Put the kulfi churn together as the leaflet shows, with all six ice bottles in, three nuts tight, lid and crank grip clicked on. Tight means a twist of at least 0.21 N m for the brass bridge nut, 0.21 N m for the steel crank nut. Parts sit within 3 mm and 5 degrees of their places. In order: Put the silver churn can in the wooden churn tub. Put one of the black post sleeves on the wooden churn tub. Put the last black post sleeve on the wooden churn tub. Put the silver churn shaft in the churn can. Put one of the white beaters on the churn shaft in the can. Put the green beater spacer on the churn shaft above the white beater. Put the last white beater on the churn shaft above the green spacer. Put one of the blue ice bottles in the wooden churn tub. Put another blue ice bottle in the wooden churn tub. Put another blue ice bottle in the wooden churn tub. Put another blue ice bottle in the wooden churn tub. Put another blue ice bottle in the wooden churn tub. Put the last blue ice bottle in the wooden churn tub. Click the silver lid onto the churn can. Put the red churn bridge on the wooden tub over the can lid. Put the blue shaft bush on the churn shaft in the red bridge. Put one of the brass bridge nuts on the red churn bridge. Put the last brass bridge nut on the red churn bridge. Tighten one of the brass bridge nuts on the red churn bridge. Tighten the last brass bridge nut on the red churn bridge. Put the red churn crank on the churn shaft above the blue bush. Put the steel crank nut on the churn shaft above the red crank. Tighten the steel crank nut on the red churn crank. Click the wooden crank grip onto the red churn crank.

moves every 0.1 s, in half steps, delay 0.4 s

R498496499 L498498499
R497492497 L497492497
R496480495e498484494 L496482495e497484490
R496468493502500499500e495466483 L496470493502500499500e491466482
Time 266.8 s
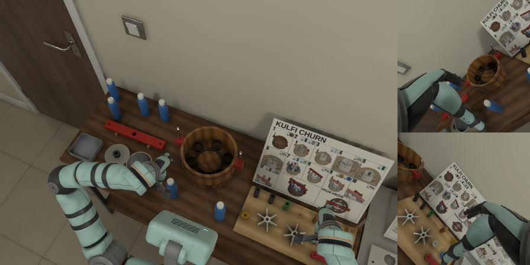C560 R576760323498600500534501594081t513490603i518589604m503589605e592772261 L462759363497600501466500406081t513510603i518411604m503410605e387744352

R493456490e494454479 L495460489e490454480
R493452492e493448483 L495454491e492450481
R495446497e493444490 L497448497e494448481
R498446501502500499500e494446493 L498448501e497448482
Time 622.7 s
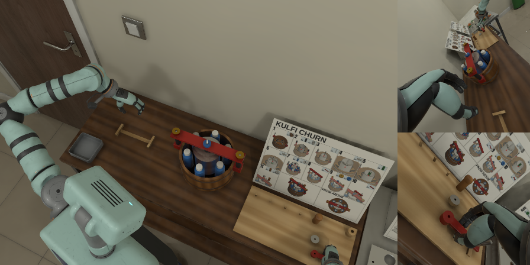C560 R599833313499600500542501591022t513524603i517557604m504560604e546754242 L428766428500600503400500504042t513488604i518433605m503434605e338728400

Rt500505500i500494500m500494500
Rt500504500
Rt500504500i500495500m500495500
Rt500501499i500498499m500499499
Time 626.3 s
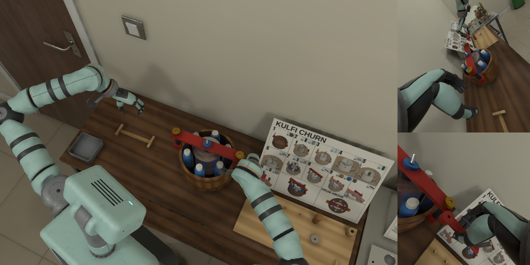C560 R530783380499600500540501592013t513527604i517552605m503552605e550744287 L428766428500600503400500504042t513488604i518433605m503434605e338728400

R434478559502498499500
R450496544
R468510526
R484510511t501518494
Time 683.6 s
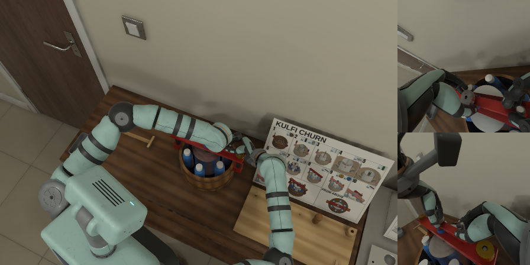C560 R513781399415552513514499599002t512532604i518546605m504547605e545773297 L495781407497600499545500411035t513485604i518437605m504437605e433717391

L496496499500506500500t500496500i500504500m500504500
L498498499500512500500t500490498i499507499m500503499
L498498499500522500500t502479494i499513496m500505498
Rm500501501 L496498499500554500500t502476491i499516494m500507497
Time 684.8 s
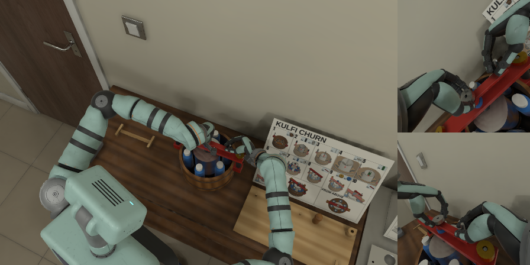C560 R513781399415552513514499599002t512532604i518546605m503546605e545773297 L495781406496600501452500412022t513478604i519443605m503443605e415726408

Rm500502501 L498498501500612500500t500488497i499509497m500505498
R498498499 L498498501498610501500t500489498i499508498m500504499
Rt501501500 L498498501498610499500t500489497
L500498500498612499500t500487497i499510498
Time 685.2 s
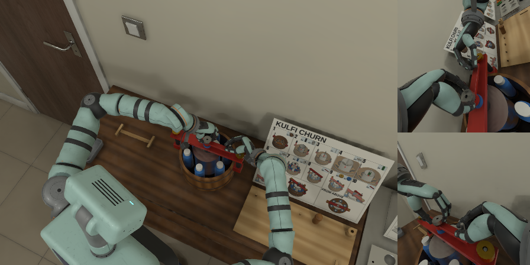C560 R513781399415552513514499599002t512532604i518546605m503546605e545773297 L495781406498600504402499478023t513478604i518443606m504443605e401740417

L499498498498606501500
R498496499 L499498496498570501500
Rt499500500 L499498496500526500500t500488497i500509497
Lt500489497
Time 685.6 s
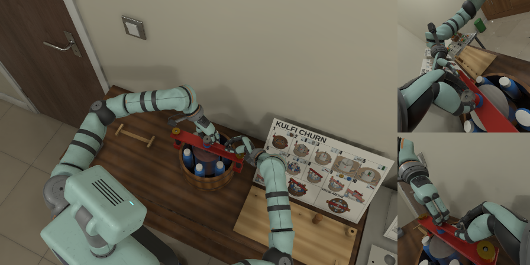C560 R513781399415552513514499599002t513532604i518546605m504547605e545773297 L495781407502600503419499558023t513479604i518442605m503443605e405751417

R496498499 Li500507498
hold
L498496499500494500500t500493498i499505499m500502499
L498496499500482500500t500499500i500501500m500501500
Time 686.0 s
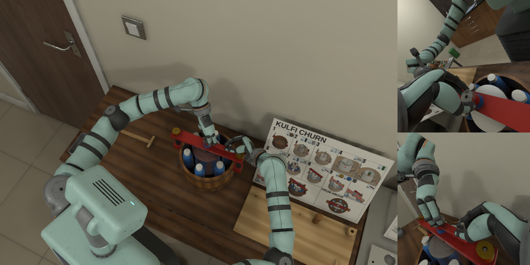C560 R513781399415552513514499599002t513532604i518546605m503547606e545773297 L496781406503600502450500587023t513479605i518443605m503444605e417752412

L498496499501460502500t500501500i500499500m500499500
L496498501501426502500t500501500i500499500m500498500
L496498501500400500500t501502500i500498500m500498500
L498496499499390498500t501502500i500498500m500498500
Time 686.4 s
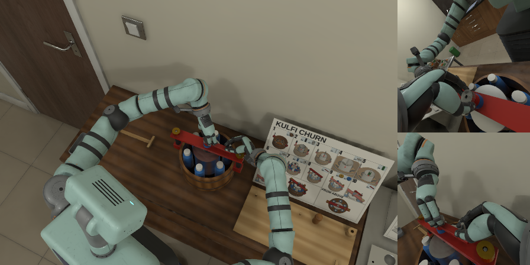C560 R513781399415552513514499599002t512532604i518546605m503547606e545773297 L496781406503600502444500583024t512480604i518442605m503443605e415752413

L498496499499388498500t500504500i500495500m500494500
L497496497499390498500
Rm500500501 L499496496501390498500m500497500
Rm501500500 L499496498502390499500t500501500i499500500
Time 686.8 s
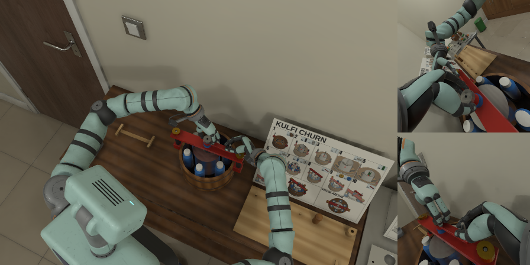C560 R513781399415552513514499599002t512532604i518546605m503547606e545773297 L496781407499600503408498539028t513481604i518440606m503441606e406751417

Rm501500500 L499496498502388499500
Rm500501500 L499496498502388499500
L498494499502390499500
L498494499502388501500
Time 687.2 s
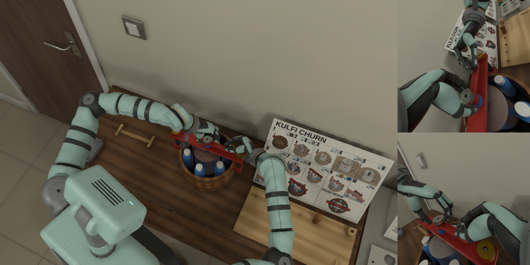C560 R513781399415552513514499599002t512532604i518546605m504547606e545773297 L495782407498600502410499457036t512485604i518436606m503436606e401738417

Rm499500500 L498496499501388502500
R498498499 L499496498501388502500
L499494496503406503500
L499494496502450501500
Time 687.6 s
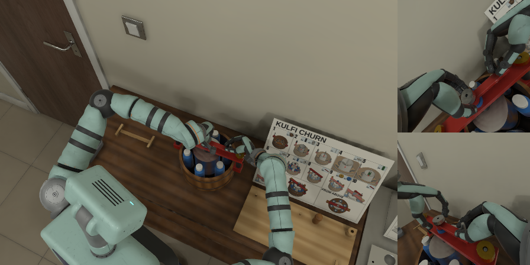C560 R513781399415552512514499599002t512532604i518546605m504547606e545773297 L495782407498600499483499401036t512485604i517437606m503436606e419721404

hold
hold
hold
hold
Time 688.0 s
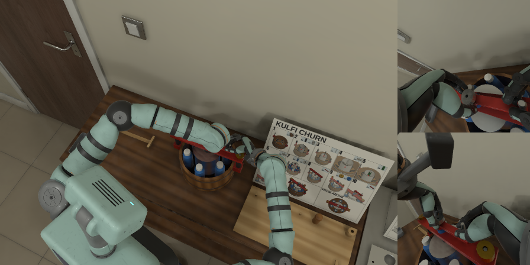C560 R513781399415552513514499599002t512532604i518546605m503547605e545773297 L495781406498600498545500410036t512485604i517437606m503436606e432716391

L498496499501502502500t500495500i500505500m500505500
L498496501i500506500m500506500
Rm500501500 L498498501500504500500t500495500i500506500m500506500
L496498501500506500500t500496500i500504500m500505500
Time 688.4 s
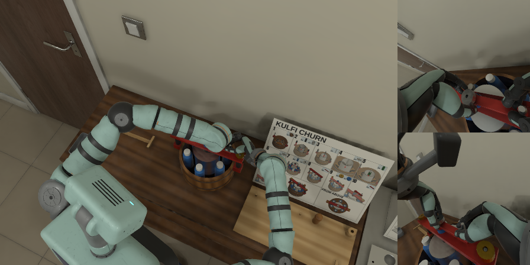C560 R513781399415552513514499599002t512532604i518546605m503546605e545773297 L495781406498600498546500411036t512485604i517437606m503436606e433716390

L496498501500512500500t501495499i500505499m500502499
L498498501500524500500t502482495i500513496m500505497
L498498499500560500500t503472489i500519493m501508496
L498498499498594501500t502475491i500517494m501507497
